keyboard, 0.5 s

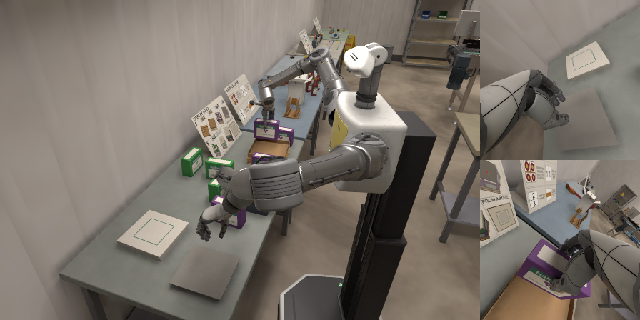R 156 799 1760, -1 100 0, 27 1 96, 51, tips 13 17 134, 25 84 135, 6 84 135, -11 85 132. L -90 794 824, 0 100 0, 100 0 -9, 27, tips 15 -29 135, 25 -72 135, 6 -72 135, -11 -73 131. Base. Camera 986, 0 51 86, 100 0 0

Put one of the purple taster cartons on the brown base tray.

R> d6 f3 w6 x15 L> x1
